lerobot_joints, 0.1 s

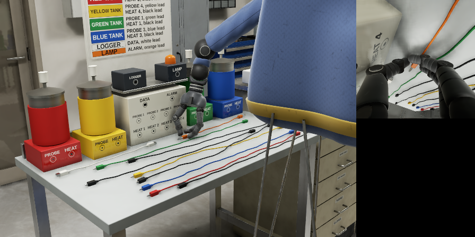R joints 88 52 -124 88 -40 14 -73, 771 -390 21, 4 34 -94, -94 -32 -15, 10, tips 0 -25 175, 15 -7 163, -15 21 178. Torso joints 846. Base. Camera -270 896 575, 62 -73 -28, -77 -64 -3
{"j1.pos": 87.6, "j2.pos": 52.2, "j3.pos": -124.0, "j4.pos": 87.6, "j5.pos": -40.4, "j6.pos": 14.2, "j7.pos": -72.7, "grip.pos": 7, "thumb_x.pos": 0.0, "thumb_y.pos": -25.4, "thumb_z.pos": 175.3, "index_x.pos": 15.2, "index_y.pos": -7.1, "index_z.pos": 163.4, "middle_x.pos": -15.2, "middle_y.pos": 21.5, "middle_z.pos": 177.7, "t1.pos": 845.6, "forward.pos": 0.0, "left.pos": 0.0, "turn_left.pos": 0.0}

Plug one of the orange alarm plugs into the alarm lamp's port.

{"j1.pos": 87.6, "j2.pos": 52.2, "j3.pos": -124.0, "j4.pos": 87.7, "j5.pos": -40.4, "j6.pos": 14.1, "j7.pos": -72.7, "grip.pos": 8, "thumb_x.pos": 0.0, "thumb_y.pos": -25.0, "thumb_z.pos": 175.9, "index_x.pos": 15.2, "index_y.pos": -7.0, "index_z.pos": 164.0, "middle_x.pos": -15.2, "middle_y.pos": 26.5, "middle_z.pos": 180.7, "t1.pos": 845.5, "forward.pos": 0.0, "left.pos": 0.0, "turn_left.pos": 0.0}
